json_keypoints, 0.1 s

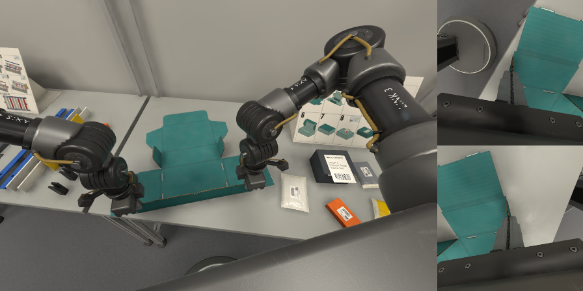R 371 -182 76, 2 0 -100, -100 6 -2, 2. L 387 178 77, 1 0 -100, 100 -4 1, 2. Head -14 52. Camera 122 -19 651, 60 -15 -79, -24 -97 0
{"right": {"points": [369.0, -182.4, 195.6, 381.9, -183.1, 75.8, 359.8, -181.8, 75.5]}, "left": {"points": [385.9, 178.7, 196.5, 398.1, 177.8, 76.6, 375.8, 178.7, 76.4]}, "head": [-0.246, 0.909]}

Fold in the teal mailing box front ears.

{"right": {"points": [371.5, -182.0, 193.5, 383.0, -182.0, 73.6, 361.8, -181.5, 73.5]}, "left": {"points": [387.2, 178.5, 192.4, 397.2, 177.5, 72.4, 377.2, 179.0, 72.4]}, "head": [-0.247, 0.909]}
